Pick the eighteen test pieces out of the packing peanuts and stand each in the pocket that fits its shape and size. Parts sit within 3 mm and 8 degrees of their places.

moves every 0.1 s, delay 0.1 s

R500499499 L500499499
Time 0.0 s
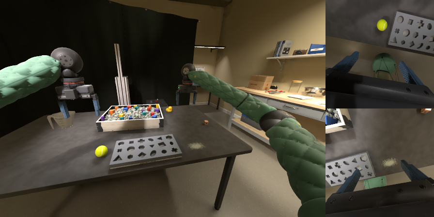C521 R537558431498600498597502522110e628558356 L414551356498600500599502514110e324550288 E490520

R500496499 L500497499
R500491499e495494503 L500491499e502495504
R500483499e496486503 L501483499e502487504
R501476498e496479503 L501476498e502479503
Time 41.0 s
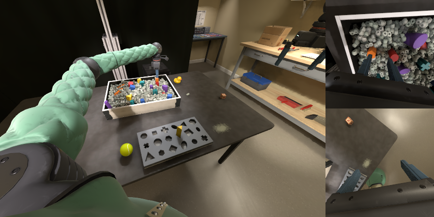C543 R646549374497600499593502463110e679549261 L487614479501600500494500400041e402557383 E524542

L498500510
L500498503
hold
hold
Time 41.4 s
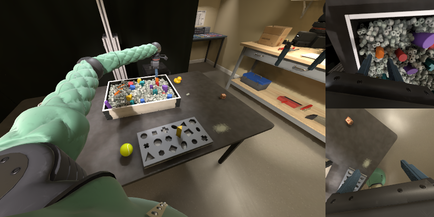C543 R646549374497600499593502463110e679549260 L486614483501600501494501400041e406557385 E524542

hold
hold
L502498498
hold
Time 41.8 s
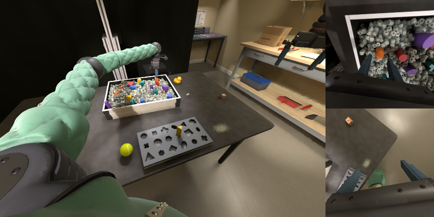C543 R646549374497600499593502463110e679549260 L486614483501600501494501400041e406557385 E524542

hold
hold
hold
hold
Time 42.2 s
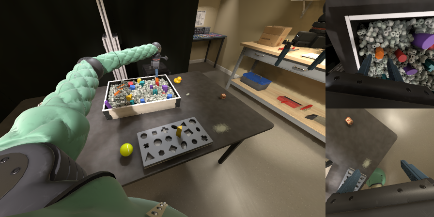C543 R646549374497600499593502463110e679549260 L486614483501600501494501400041e406557385 E524542

hold
hold
hold
hold
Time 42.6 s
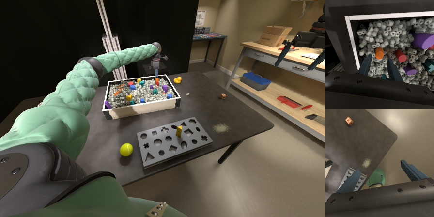C543 R646549374497600499593502463110e679549260 L486614483501600501494501400041e406557385 E524542

hold
hold
hold
hold
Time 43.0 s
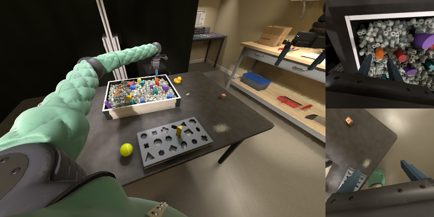C543 R646549374497600499593502463110e679549260 L486614483501600501494501400041e406557385 E524542

hold
L500501498
L499505498
L498511499501498500500
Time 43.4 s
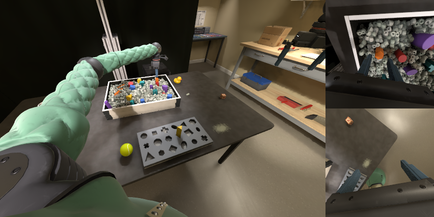C543 R646549374497600499593502463110e679549260 L486615483501600501494501400041e406558385 E524542

L498515500501497500500
L499518499
L500518498
L500513498
